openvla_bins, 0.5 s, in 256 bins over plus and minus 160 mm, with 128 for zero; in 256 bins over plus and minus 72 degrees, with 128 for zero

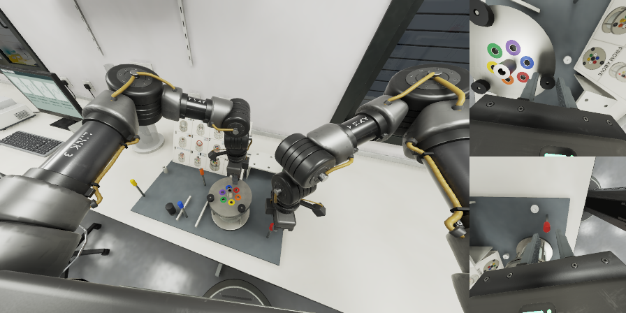R 131 207 502, 0 69 72, -7 72 -69, 32. L 6 85 638, 0 70 72, 19 -70 68, 36. Base. Camera 688, 0 -70 -72

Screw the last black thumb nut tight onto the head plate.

128 128 128 128 128 128 74 128 127 128 128 56 54 83 128 128 128
